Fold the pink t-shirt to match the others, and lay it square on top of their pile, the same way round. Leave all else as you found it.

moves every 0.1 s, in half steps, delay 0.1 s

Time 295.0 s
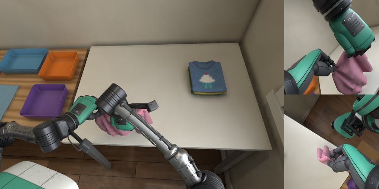C557 R474647324511567574491574434001t519542623i523558626m504557626r487551621l472553609e524629255 L445646326517592534459538417000t516459625i521446627m502454625r488453622l472451609e351647306

B492509503
hold
hold
hold
hold
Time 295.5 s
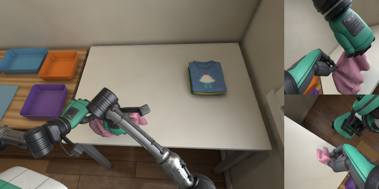C557 R472647323510567574491574434001t519542623i523558626m504557626r487551621l472553609e521629254 L443647325517593534459538417000t516459625i521446627m502454625r488453622l472451609e348647304

hold
hold
hold
hold
hold
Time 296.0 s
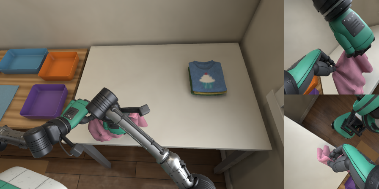C557 R472647323510567574491574434001t519542623i523558626m504557626r487551621l472553609e521629254 L443647325517593534459538417000t516459625i521446627m502454625r488453622l472451609e348647304

hold
hold
hold
hold
hold
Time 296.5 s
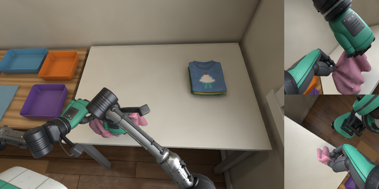C557 R472647323510567574491574434001t519542623i523558626m504557626r487551621l472553609e521629254 L443647325517593534459538417000t516459625i521446627m502454625r488453622l472451609e348647304

hold
hold
hold
hold
hold
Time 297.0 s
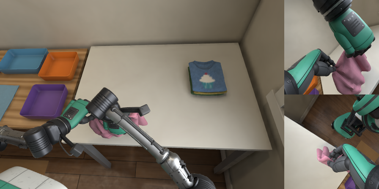C557 R472647323510567574491574434001t519542623i523559626m504557626r487551621l472553609e521629254 L443647325517593534459538417000t516459625i521446627m502454625r488453622l472451609e348647304

hold
hold
hold
hold
hold
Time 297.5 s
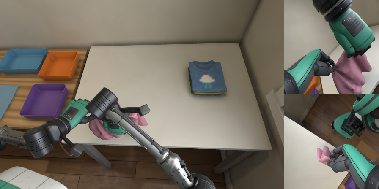C557 R472647323510567574491574434001t519542623i523559626m504557626r487551621l472553609e521629254 L443647325517593534459538417000t516459625i521446627m502454625r488453622l472451609e348647304

hold
hold
hold
hold
hold
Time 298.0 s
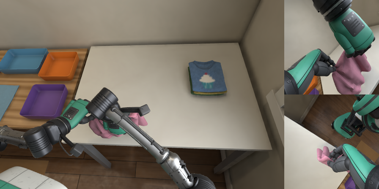C557 R472647323510567574491574434001t519542623i523559626m504557626r487551621l472553609e521629254 L443647325517593534459538417000t516459625i521446627m502454625r488453622l472451609e348647304

hold
hold
hold
hold
hold
hold
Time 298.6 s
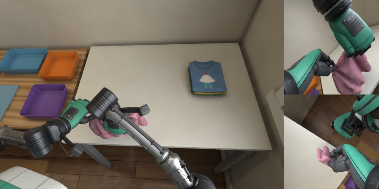C557 R472647323510567574491574434001t519542623i523559626m504557626r487551621l472553609e521629254 L443647325517593534459538417000t516459625i521446627m502454625r488453622l472451609e348647304

hold
R500510500 L500510500
R500520500 L500520500
R500526500 L500528500499500502500
R500528500 L500528500497500501500
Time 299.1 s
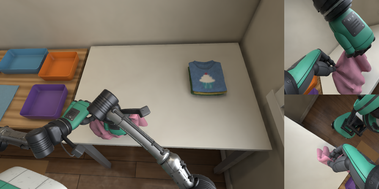C557 R472650323510567574491574434001t519542623i523559626m504557626r487551621l472553609e522630254 L443649325517593534459538417000t516459625i521446627m502454625r488453622l472451609e348648304

R500532500 L500530500
R500534500497500501500 L500532500497498501500
R500534500 L500534500
R500534500 L502536501499500502500
R501536503 L501538503499500502500
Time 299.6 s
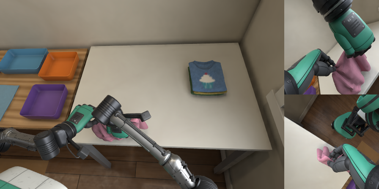C557 R472658323510568573491574433001t519542623i523559626m504557626r487551621l472553609e524632254 L443658325516593532460536416000t516459625i521446627m502454625r488453622l472451609e347652305

R501538503497498501500 L501538503496500502500
R499538504 L499538504
R500536507497500501500 L501536510496500502500e494512501
R502536516497500501500 L502536516496500502500
R502536523496500499500 L502536523496500502500
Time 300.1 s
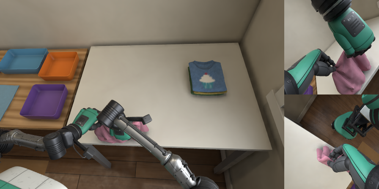C557 R472669325509569572491572431001t519542623i523559626m504557626r487551621l472553609e525636255 L443668327514595529459533415000t516459625i521446627m502454625r488453622l472451609e346657306

R502536530496500499500 L502536530494500501500
R501536534496500499500e494512524 L500536536493500503500
R502534537496500502500 L502536537
R504534538496500502500 L503536540496500502500
R504534538497500501500 L504532538496500502500
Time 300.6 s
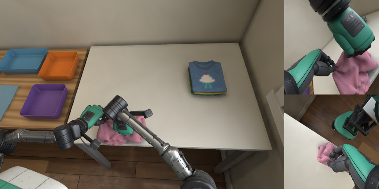C557 R473678334509572569490569429001t519542623i523559626m504557626r487551621l472553609e523638261 L444678336512596525458528414000t516459625i521446627m502454625r488453622l472451609e345663306

R503534535496500499500 L502532537496500502500
R501534534496500499500 L501534534496500502500e500510500
R501534534496500499500 L501534534
R501532534497500501500 L503532533497500501500
R503532533496500502500 L503532533497500501500
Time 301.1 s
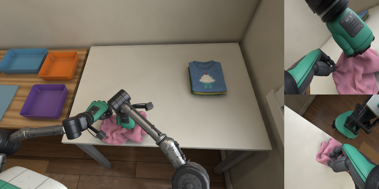C557 R473687343509575566490566426001t519542623i523559626m504557626r487551621l472553609e520639267 L444687345510597522458524413000t516459625i521446627m502454625r488453622l472451609e346666306

R503528533496500502500 L504530534497500501500
R503528533497498501500 L501528534497500501500
R503526533497498501500 L503526533497500501500
R503524533496500499500 L501526532497500501500
R502522530496500499500 L504522531499500502500
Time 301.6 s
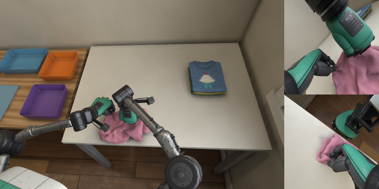C557 R474694351508577563490563423001t519542623i523559626m504557626r487551621l472553609e515641273 L445694353510598519458521412000t516459625i521446627m502454625r488453622l472451609e347670307

R502522530496500499500 L502520530499500502500
R503520528497500501500 L503518528497500501500
R501516527497500501500 L500518529497500501500
R501514527497500501500 L501516527497500501500e509498501
R501512524497500501500 L502514525
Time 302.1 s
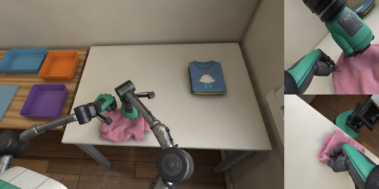C557 R474699359508580560490560421001t519542623i523559626m504557626r487551621l472553609e510643279 L446700361508598516457518411000t516459625i521446627m502454625r488453622l472451609e350671307

R502512523497500501500 L502510523499500502500
R501510520497500501500 L500510519
L500506512
hold
L501498498
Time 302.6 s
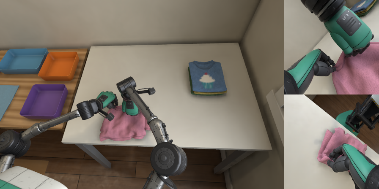C557 R475702363508581558490559420001t519542623i523559626m504557626r487551621l472553609e507645282 L446702365508598516457517411000t516459625i521446627m502454625r488453622l472451609e351672307

hold
hold
hold
R501500506503500499500 L499498504
R502500508 L502500508497500501500
R502502511504500501500 L504500512
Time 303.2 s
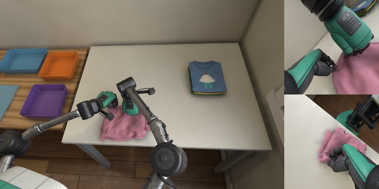C557 R475702364508580559490560421001t519542623i523559626m504557626r487551621l472553609e507645282 L446702365507599515457517411000t516459625i521446627m502454625r488453622l472451609e352672307

R501502513506500499500 L503500514496500502500
R504500512506500499500 L503500514
R502500508506500499500 L502500511497500501500
R501500506
hold
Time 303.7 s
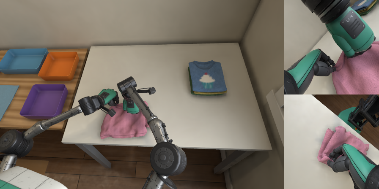C557 R475702366508578563490563423001t519542623i523559626m504557626r487551621l472553609e507645283 L447702368507599513457514411000t516459625i521446627m502454625r488453622l472451609e355671307

hold
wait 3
L499500502
hold
hold
hold
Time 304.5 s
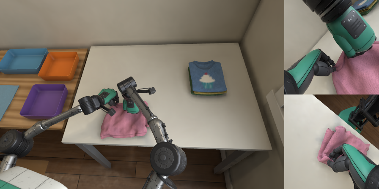C557 R475702366508578563490563423001t519542623i523559626m504557626r487551621l472553609e507645283 L446702369507599513457514411000t516459625i521446627m502454625r488453622l472451609e355671307

R502498501t500521490i497484493m500493496r500502501l500502500 Lt503472487i498517493m502505497r500498500l500498501
R502496501t498505497i497496497m500502498r500509501l499509501 L500496500t501490495i500500499m501494500r499491501l498489502
R502496501t497486501i498509499m500511499r500517501l499517501 Lt500513499i501488499m501481500r498475502l499479501
R502494501t497479502i499513500m500514500r500519500l500517500 L501494503t499521500i502484499m500477500r500481501l501481500
R503494502t498477502i500514500m500512501l501509499 L501494503t499524500i500484498m501481500r501484499
R503494502t499489501i500506500m500506501l501507499 Lt500511500i500492499r501494498l501493499
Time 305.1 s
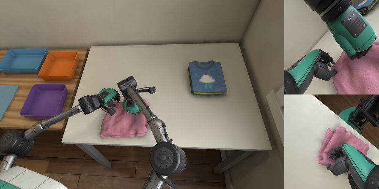C557 R476701367508578563490563423032t515524624i521571625m504571625r487571622l472571610e506645283 L447701369507599513457514411032t515477624i521430625m503431625r487430623l472429610e355671307

R502496501t500497500m500501500 L499496502i500498500
R502496501 L499496502t500499500
R502494501 L499494502
R503492502 L500494500
R510480499497506501500 L500490500
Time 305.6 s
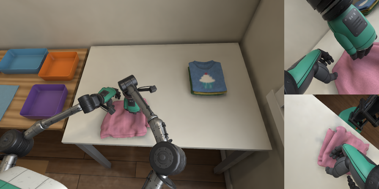C557 R477700368508578563490563423037t515521624i521573625m504573625r487573622l472575609e506644283 L446700370507599513457514411037t515479624i521427625m504427625r487427621l472425609e355671307

R519464496494512501500 L499488502
R524454492494516501500 L497484501
R524456492494518501500 L497482498
R523464494493520503500 L497480498
R519474493492520505500 L497482501
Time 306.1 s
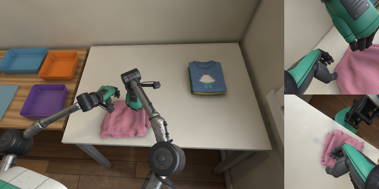C557 R482691366515581557479559422037t515521624i521573625m504573625r487573622l472575609e505642282 L446697370507599513457514411037t515479624i521427625m504427625r487427621l472425609e355669307

R517480492492520505500 L497482501
R515482491491522506500 L496480499
R515482491491524506500e497510508 L496478499
R514482490490524508500e499516509 L494480498
R515484488488524507500e497514508 L496484499
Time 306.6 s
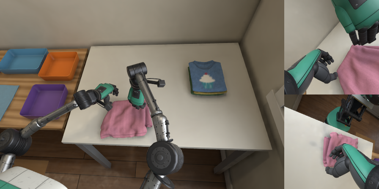C557 R487686364521586547460551424037t515521624i521573625m504573625r487573622l472575609e504643284 L445692370507599513457514411037t515479624i521427625m504427625r487427621l472425609e355667307

R516484487488526507500e499508502 L494484498
R513486484490526508500e501508506 L493486500499500502500
R513484484489528510500e501506503 L491484499
R511488483487528508500 L492488495499502502500
R510488485487528508500 L490488493
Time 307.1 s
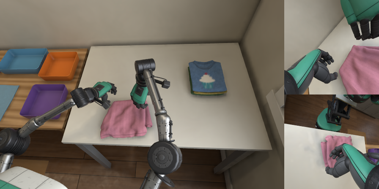C557 R490683359524592532440540431037t515521624i521573625m504573625r487573622l472575609e504645284 L443689370506599512457514411037t515479624i521427625m504427625r487427621l472425609e354666307

R507490486489530510500 L488490490497504501500
R508492484489530510500 L485490486497504501500
R507494486487530508500 L485488483
R504496486487530508500 L483488482499504502500e478490497
R501498484492532509500 L483490479
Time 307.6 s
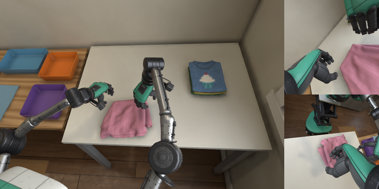C557 R492681355523596516421528446037t515521624i521573625m504573625r487573622l472575609e505645284 L440686366506599511454512412037t515479624i521427625m504427625r487427621l472425609e350665307

R502498482496534509500 L481490478499504502500
R502498482497536508500 L481490474497504501500
R501498484498536506500 L483490472497504501500
R498500484500536507500 L483494472
R501500484500534507500 L484494473499502502500
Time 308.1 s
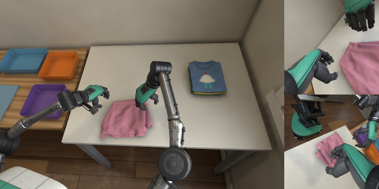C557 R492681351520598507406521472037t515521624i521573625m504573625r487573622l472575609e513646278 L435684360505599510451511413037t515479624i521427625m504427625r487427621l472425609e344664306

R501498484499534509500 L487494472497504501500
R501498484499536509500 L487494472497504501500
R499498483500536507500 L489498473497504501500
R499500483500534507500 L490498475499504502500
R499500483500534507500 L495498475498504503500
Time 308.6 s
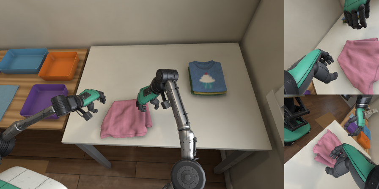C557 R492681347516599502401516499037t515521624i521573625m504573625r487573622l472575609e520647271 L432683354505600508449510415037t515479624i521427625m504427625r487427621l472425609e340665305

R500498481499534509500 L496498476
R500498481499534509500 L498500477496502502500
R499498483500534507500 L498500477
R498500482501532506500 L500502478497504501500
R496500481501532506500 L500502478497504501500
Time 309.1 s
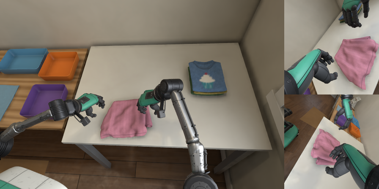C557 R491682342509600498405509531037t515521624i521573625m504573625r487573622l472575609e528649260 L432683347504600506446507416037t515479624i521427625m504427625r487427621l472425609e338665305

R493502481502532504500e521516464 L501502477496502502500e498492499
R490504482502530504500e520518465 L503502478496502502500
R488504482502530504500 L503502478
R485504483502530504500 L501504479499502502500
R482506484503528502500 L503502481499502502500
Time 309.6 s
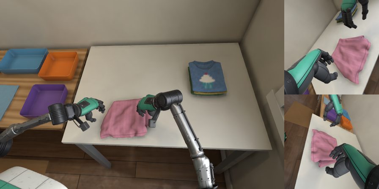C557 R489682338505600498416505554037t515521624i521573625m504573625r487573622l472575609e533652252 L432684342503600504445505417037t515479624i521427625m504427625r487427621l472425609e337664305

R482508484502526501500 L503504481496502502500
R482506484501526503500 L506504480
R482506484502524504500 L505504482499502502500
R482508484502524504500 L505504482499502502500
R481508485502522501500 L505504482497502501500
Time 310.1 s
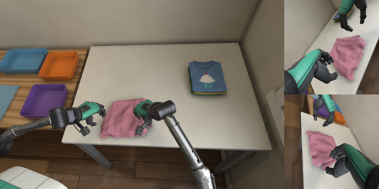C557 R484685334502600499432502573037t515521624i521573625m504573625r487573622l472575609e536655244 L433685337501600502443502418037t515479624i521427625m504427625r487427621l472425609e338665305

R483506486502520501500 L505506484497502501500
R484506487502520501500 L504506486
R486506488501518503500 L504504486499502502500
R486506488501516503500 L504504486
R490502493
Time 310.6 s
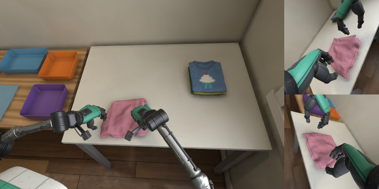C557 R480686331500600500445500583037t515521624i521573625m504573625r487573622l472575609e537656241 L434687333500600500442501419037t515479624i521427625m504427625r487427621l472425609e339665305

hold
hold
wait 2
R497506498502500501500t500504500i500496500m500496500r500496500l500496500 L501506496t500496500i500504500m500504500r500504500l501504500
R495516497t500507499i500497500m500498500 L501514491501500498500t500493499i500504499m500502499
R493524496504500501500t500503500i500499500m500498500l500498500 L500522488504498498500t500499500i500502500m500501500r500501500l500502500
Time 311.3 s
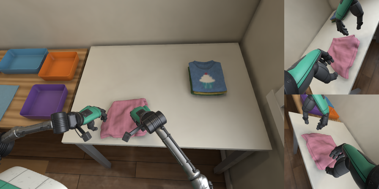C557 R479687330500600500446499584035t515522625i521572625m504572625r487572622l472574609e537656241 L434687333500600500442501419035t515478624i521428625m504428625r487428621l472426609e339665305

R491526496506500502500t500503500i500498500m500499500l500499500 L500526488505498496500t500499500i500501500m500501500r500501500l500501500
R489530495505500503500t501509498i500494499m500497499 L502528487505498496500t501491498i500506499m500503500
R490532493504500505500t500501500i500499500m500499500 L502532487505498496500t500501500i500501500m499500500
R492534495505500503500t499497500 L500534488505498496500t500494499i500503499m500502499e488512497
R493536496507500504500t499495501 L502536489505498496500t499504502i500497501m500500501
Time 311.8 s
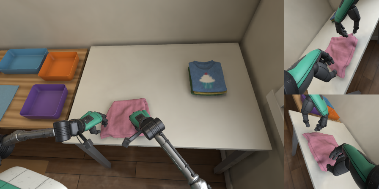C557 R477695329497600505446495584023t516529624i521567625m504568625r487569622l472571609e538660238 L435695330503600505443506418025t516472623i521434625m504431625r487431621l473429609e336670304

R495536497507500504500 L501534491505498496500
R498536496505500503500 L500536493505498496500t500504501
R499534497 L499536497504498498500
R500534500502500501500 L500536500
R500532500 L499532502
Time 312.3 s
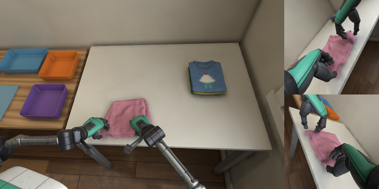C557 R476704329495599508446490584028t515526624i521569625m504569625r487569622l472571609e539664235 L435704328506599509445510417028t515475624i521432626m504431626r487431621l473429609e334675304

R500530500 L500528500
R500524500 L501524498
R500520500 L501520498
R501512498 L500512500
hold
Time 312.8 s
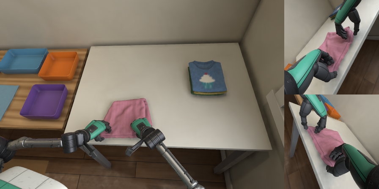C557 R476710329494599509446490584028t515526624i521569625m504569625r487569622l472571609e539665235 L435711328506599509445510417028t515475624i521432626m504431626r487431621l473429609e334678303

hold
R500500500i500499500
hold
Rm501500500
hold
L500502500
R500502500 L500504500
Rm500499500 L500504500
R500504500 L500504500
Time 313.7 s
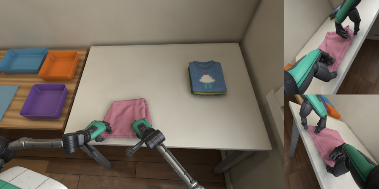C557 R476711329494599509446489584028t515526624i521568625m505569625r487569622l472571609e539665235 L435711328506599508445510417028t515475624i521432626m504431626r487431621l473429609e334678303

Ri501500500 L500504500
Rm499500500r501500499 L500504500
L500502500
Ri499500500 L500502500
Rm500500501
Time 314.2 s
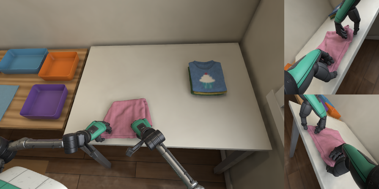C557 R476711329494599509446489584027t515526624i521568625m504568625r488569621l472571609e539665235 L435712328506599509445510417028t515475624i521432626m504431626r487431621l473429609e334679303

Lm500501499
hold
Rt500502500i500498500m500497500r499499501l500498500 Lt500498500i500503500m500503500r500502500l500502500
R499502502t500505500i500495500m500494500r499496501l500495500 L502502501t500495500i500506500m500504500r500505500l500505500
R498502503l500495500 Lm500505500l500505500
R497502505t500504500i500495500m500494500r500494500l500495500 L502502504t500495500i500506500m500505500r500505500l500505500
R497502505t500504500i500495500m500494500r500494500l500495500 L502502504t500496500i500506500m500505500r500505500l500505500
R497504505t500504500i500495500m500494500r500494500l500495500 L504502505t500496500i500506500m500505500r500505500l500505500
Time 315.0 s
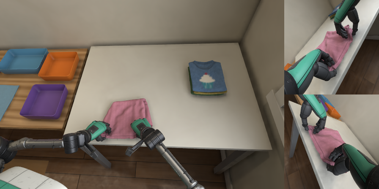C557 R475711330494599509446489584016t515531624i521562625m504562626r487563622l472565609e539664236 L436712329506599509445510417016t515469624i521438626m504438625r487437621l472435609e334679303

R498504503t500504500i500495500m500494500r500494500l500495500 Lt500496500i500507499m500505500r500505500l500506500
R498502503t500505500i500495500m500494500r500494500l501495500 L502502504t500496500i500507499m500505500r500505500l500506500
R498502503t500506500i500494500m500496500r500494500l501495500 L502502504t500495500i500506500m500505500r500505500l500506500
R497504505t500507499i500494499m500500499r500494499l500495500 L502502504t500495500i500505500m500505500r500505500l500506500
R497504505t499508499i500493499r500493499l500495500 L503502502t499494500i500506499m500505500r500505500l500506500
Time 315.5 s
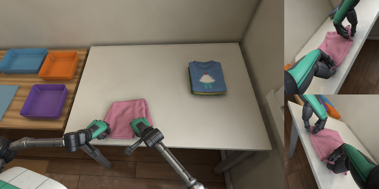C557 R475711331494599509446489584005t516535625i521554626m503555626r487554622l473557609e538663237 L436712330506599509445511417003t516464625i521447626m504446626r487445622l472445610e335679303

Rt499508499i500494499l500495500 Lt499493499i500506498m500506499r500505500l500505500
Rt499503499i500494498l500495500 Lt499492499m500506499r500505500
R500502500t500514495i499493497m501497499 Lt500487496i499507498m500503499
Rt502526490i499487495m501493498 Lt502476490i498513495m501504497
Rt503535484i498482492m501491496 Lt504466483i497519491m501508495
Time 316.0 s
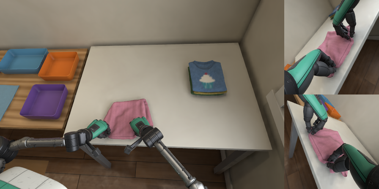C557 R474711331494599509446489584003t516536625i521552626m504556625r487549622l472550609e538663238 L437712330506599509445511417000t515462626i522448626m504451626r487452622l472451610e335679303

hold
hold
R501494503 L499494504
R498484506 L500484507i496519492m501507496
R501476510 L501474510t503468485
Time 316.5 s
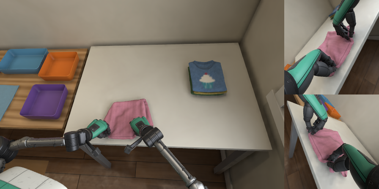C557 R474710332494599509446490584001t516538625i523553626m504555625r487548622l472549609e538663238 L437711331506599508445510417000t516460625i523448626m504451625r487453622l472451610e335678304

R500470512 L501468510
R500468514 L501466513m500508496
R501466517 L502466518
R504468519 L503466521
R503470521 L504466524t503467484
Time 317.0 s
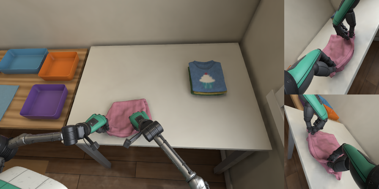C557 R475702336494599509446490584001t516538625i523553626m504555625r487548621l472549609e537659241 L437703335506599508445510417000t515460625i522449626m503452625r487453622l472451610e337675304

R503472521 L502472525
R503474521 L502474525
R501478520 L503478521
R502482516 L502482518
R501490510 L501490513e502490501
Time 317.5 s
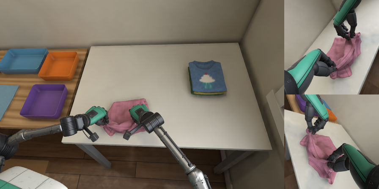C557 R475697340494599509446490584001t516538625i523553626m504555625r487548621l472549609e536656245 L438697340506599508445510417000t515460625i522449626m503452625r487453622l472451610e338672305

R501496503
hold
hold
hold
hold
R502492511 L501492510
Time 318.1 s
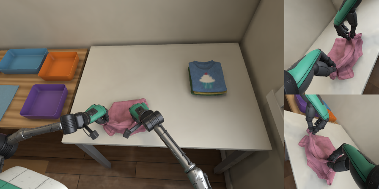C557 R475696341494599509446490584001t516538625i523553626m504555625r487548621l472549609e536656246 L438696342506599508445510417000t515460625i522449626m503452625r487453622l472451610e339671305

R505482522 L501482524
R504474534 L501472534
R505472539 L501470539
R505472544 L502470544
R507474548 L502472552
